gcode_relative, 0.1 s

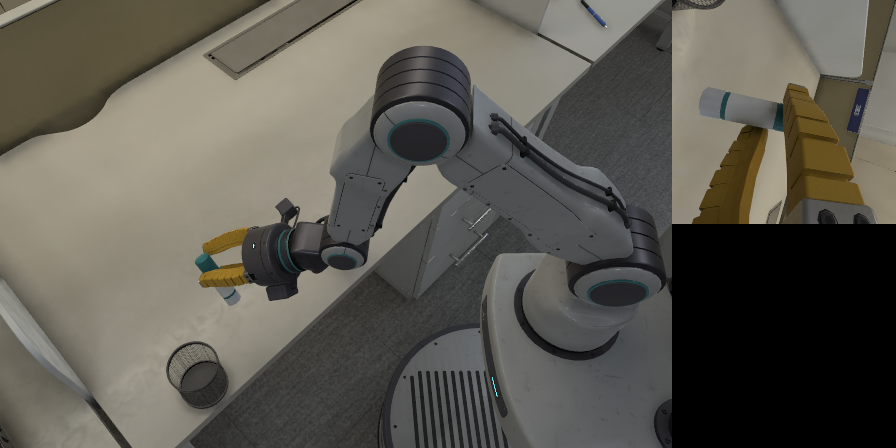R 596 -81 184, 85 -13 -51, 53 16 83, 33. Camera 404 344 940, 0 -56 -83, -100 1 0

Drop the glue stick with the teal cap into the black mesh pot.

G91 G1 X6.6 Y20.2 Z0.2 A-1.7 B-1.5 C2.8 S23.2
